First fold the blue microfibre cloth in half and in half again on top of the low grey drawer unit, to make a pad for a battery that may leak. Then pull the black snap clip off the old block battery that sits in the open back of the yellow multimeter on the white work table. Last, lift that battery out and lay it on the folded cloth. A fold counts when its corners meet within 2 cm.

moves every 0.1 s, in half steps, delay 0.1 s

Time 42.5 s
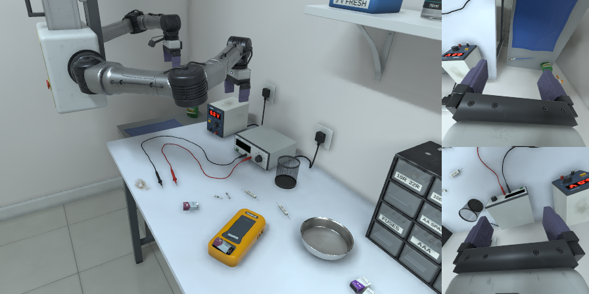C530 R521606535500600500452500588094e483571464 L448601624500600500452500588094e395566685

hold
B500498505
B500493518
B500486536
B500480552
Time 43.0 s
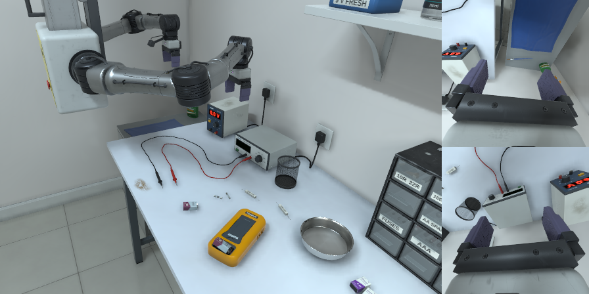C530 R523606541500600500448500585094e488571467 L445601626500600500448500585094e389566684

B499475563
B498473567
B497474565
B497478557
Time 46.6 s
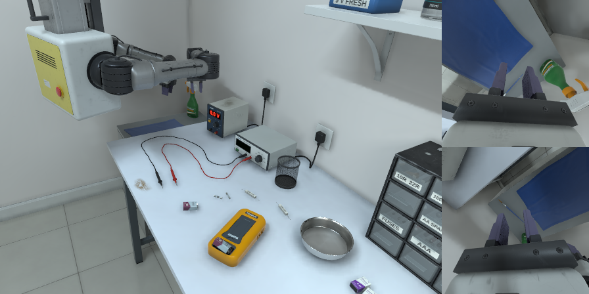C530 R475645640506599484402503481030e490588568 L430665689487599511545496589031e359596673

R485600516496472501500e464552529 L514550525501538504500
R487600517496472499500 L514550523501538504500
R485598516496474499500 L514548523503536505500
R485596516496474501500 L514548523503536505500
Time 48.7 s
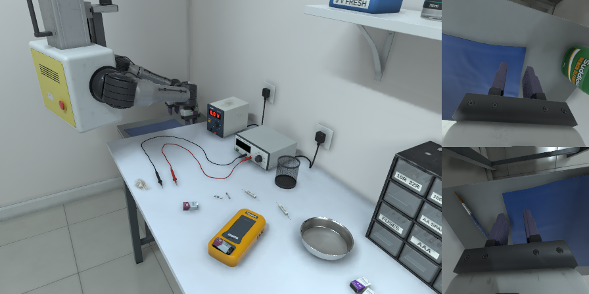C530 R469699646512597481416500446030e469623579 L436698698488597519584500554031e371620666

hold
hold
hold
R499508502503500503500 L498508499497500497500
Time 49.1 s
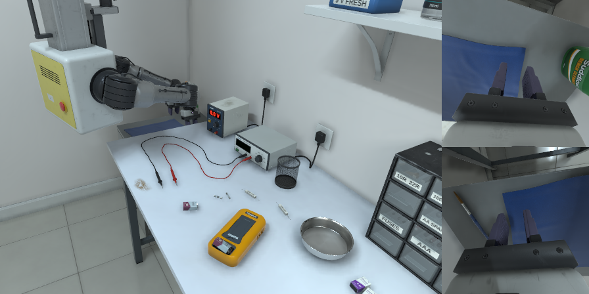C530 R469698646512597481416500446030e469623579 L436698698488597519584500554031e371619666

R501514504509500505500 L497516503491500495500
R501524504514500508500 L496524507486498492500
R501530504518498511500 L496530505482498489500
R502534507519498514500 L496536505483498487500
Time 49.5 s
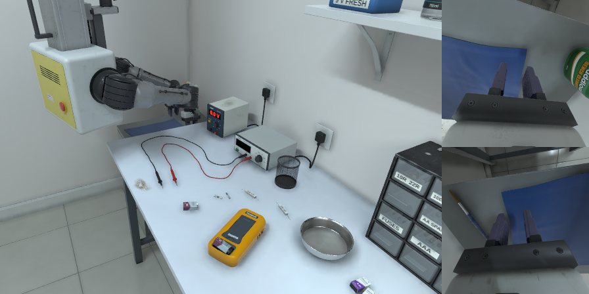C530 R469702647508599488416500446030e471626577 L435702699492599512584500555031e370623666

R502536507518498511500 L496536505482498489500
R501536504514498508500 L497536503488500492500
R499534502509500505500 L497534503493500494500
R500532500503500503500 L498532501497500497500
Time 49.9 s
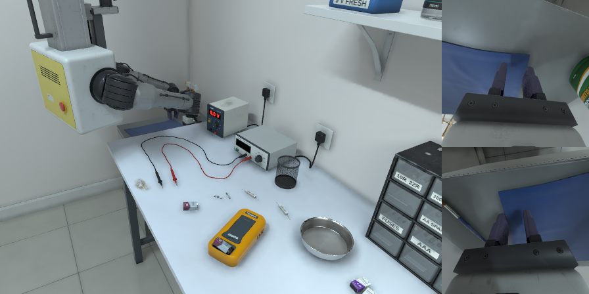C530 R469708648501600498417500444030e472630574 L435708700499600501583500555031e370628663

R499526502501500502494 L500526500498500499492
R499518502 L500518500
R500512500500500500490 L500512500502500501490
R499512498501500498490 L499512498502500501490
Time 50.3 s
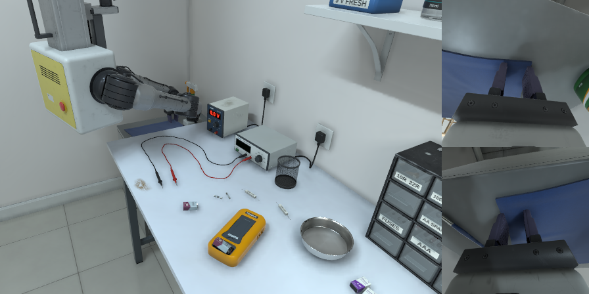C530 R470713649499600500417500444030e470633574 L435713700500600499583500555030e373631661

R497514495501500498490 L495514494500500500490
R496514491500500500490
R496516491498500499490 L493516494500500500494
R498516491498500499495
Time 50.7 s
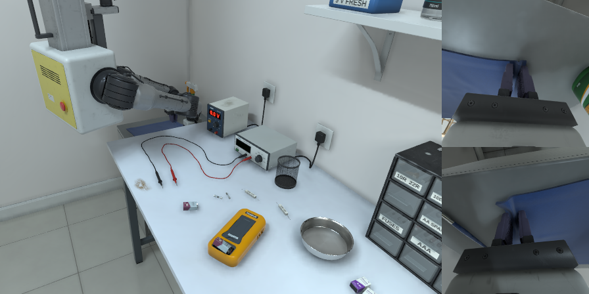C530 R470713650500600501417500444010e469633574 L435713701501600500583500555009e373631661

R496516491500500500495 L494518492
hold
L494516492
R496514491 L494514492
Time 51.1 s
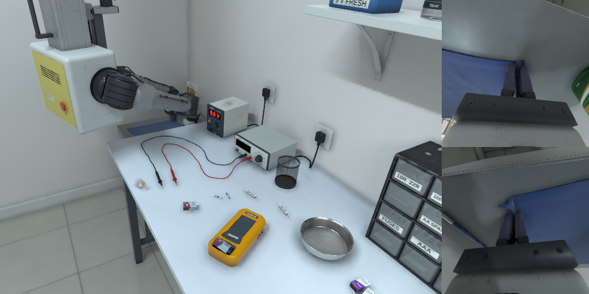C530 R470713650500600501417501444005e470633574 L435713701501600500583500555007e373631661

hold
R496514491498500499490
hold
hold
R490502485 L485502487
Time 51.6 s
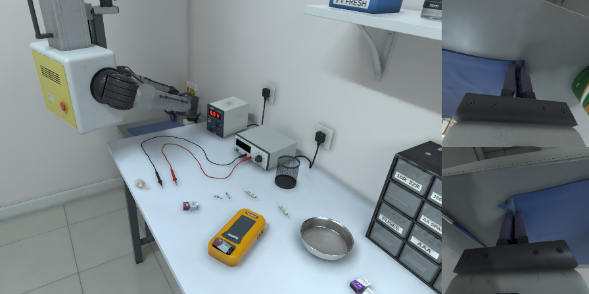C530 R470713650500600501417501444004e469633574 L435713701501600500583499555007e373631661

R477488479500500500500 L473486479
R462464472501500498500e547470481 L458462473502500499490
R455442470e554456478 L448440470e404448551
R451430469501500498500 L444426471501500496500e401442546
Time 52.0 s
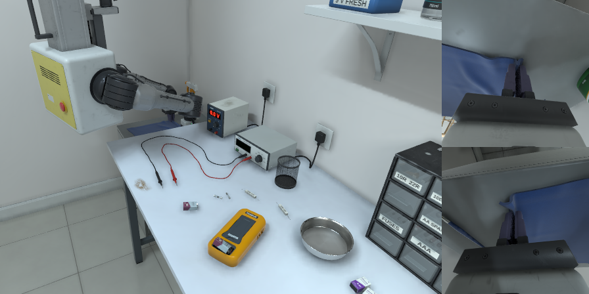C530 R464708645502600501417502444004e478628570 L429708696501600502583498555005e358625669

R449426468501500498500 L443422469
R444426463501500496500 L440422464501500496500
R443428460501500496500 L438424461
R439436459503500497500 L435432460501500496500
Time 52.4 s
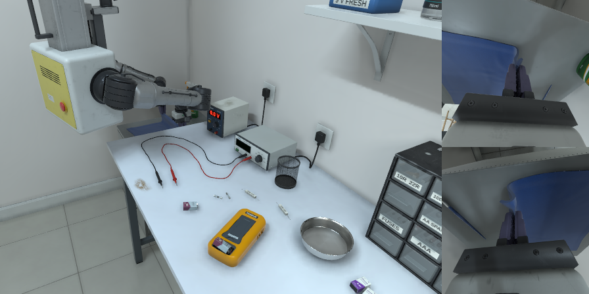C530 R453693638504600503417505444004e486619567 L417692690504600503583495555004e339614675

R437448459504500495500 L432446461504500495500
R435476458502500494500e500482506 L430476461504500495500
R437506459502500494500 L433504459504500495500
R444530463504500495500 L438530463504498495500e440500491
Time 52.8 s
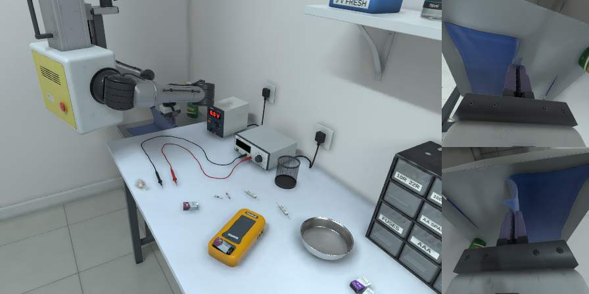C530 R440684630507600505417509445004e486616568 L404683682508600505583491555004e321611675

R451544467504500495500 L445546467504498495500
R455550470504500495500 L448554470504500495500
R455552470504500495500 L450556473504500495500
R455552470504500493500 L450556473504500495500
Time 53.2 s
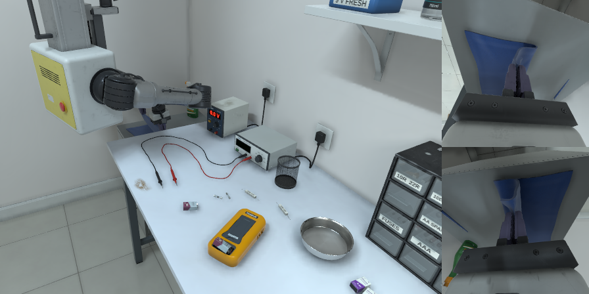C530 R429693624511599508418514445004e482623569 L392693675511599508582486555004e312613673

R455554470502500492500 L450556473504500495500
R456554473504500495500 L450554473504500495500
R458550473504500495500 L453552474506500495500
R467540476502500494500e473526507 L462544481506500495500
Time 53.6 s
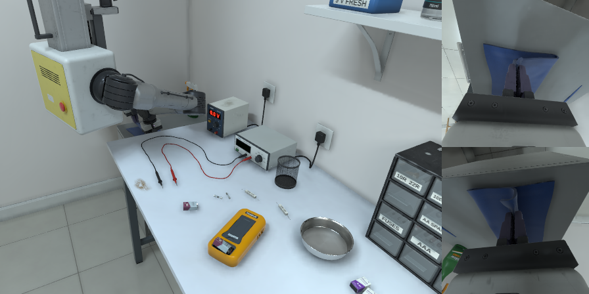C530 R420705618515598511418518445004e476632570 L382704669515598510582482554004e304617669

R478528483501500496500e479516506 L473530486
R492514493 L485516496
hold
hold
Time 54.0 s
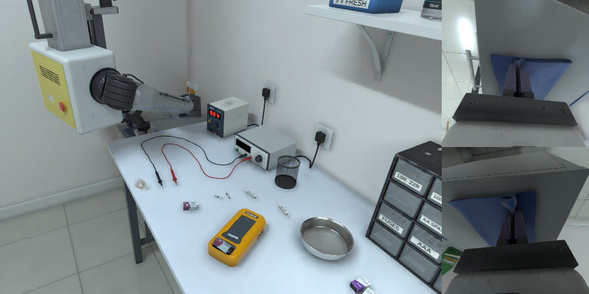C530 R415710615516598512418520446004e473634571 L377710666517598511582480554004e302619668

hold
R500502500 L492500500
R499500502 L484500497
R499500504 L480500496
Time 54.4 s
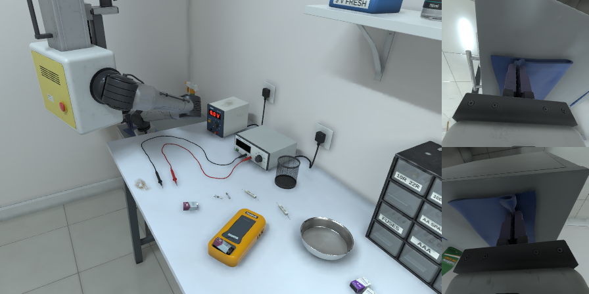C530 R415710615516598512418520446004e473634571 L377710666517598511582480554004e302618668

R501500504501500498529 L480500496500500500529
R501500502 L486500498
L494500500
hold
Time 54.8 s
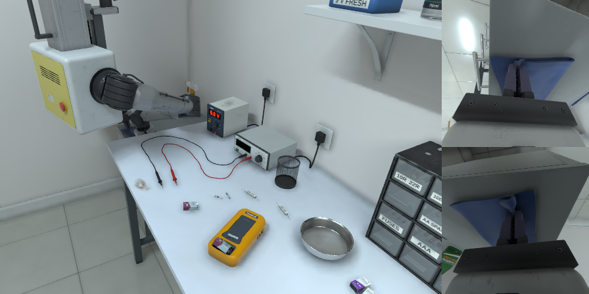C530 R415710616517598512419521446009e472634572 L373710665517598511582480554012e299618667

hold
hold
hold
hold
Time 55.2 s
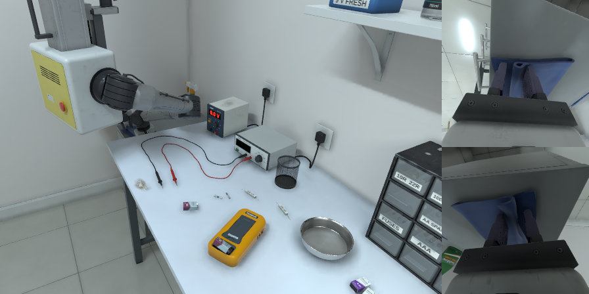C530 R415710616517598512419521446033e472634572 L373710665517598511582480554033e299618667

R498500499 L498500499
R486500490496500505500 L486500490497500503500
R471498479493500510500 L471500479493500508500
R457498471490500514500 L457498471492500514500
R449494466489500516500 L451494467489500516500
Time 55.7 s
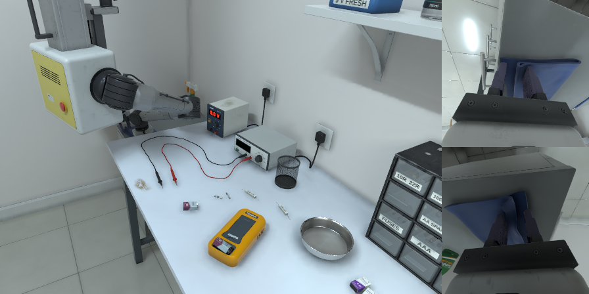C530 R410709612511599508418514445033e472636571 L368709661511599508583486555033e297617666

R458478471490500514500 L458478473489500516500
R474458482492500512500 L475460480492498512500
R498430499496504507500e519462508 L503438490496492507500
R514408508499508502500 L529426494498486501500
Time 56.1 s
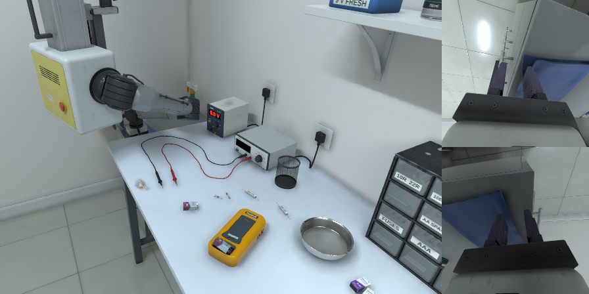C530 R404701608503600502416504445033e473634571 L363701657503600502582496557033e293612665

R523396515501518498500 L544440486500476500500
R521396514501528496500 L548468472499466502500e539508518
R519398512504536495500 L549488462498462501500e548514520
R520400510504538495500 L549494462498462499500
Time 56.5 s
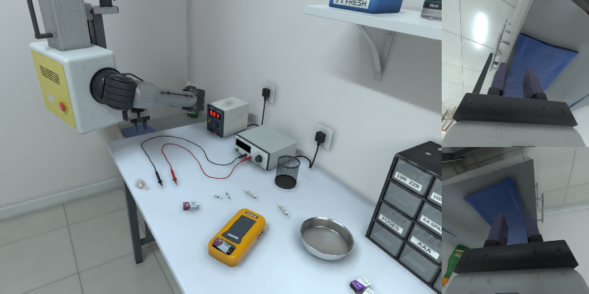C530 R408679611506600503408507461033e478623573 L372693652502600502568497574033e299613668

R522400511504540495500 L549494462498460499500
R524404509504540495500 L548494464500460500500
R531408501503540497500e521446498 L546496463500462500500
R540414491502538499500 L547496462498462499500
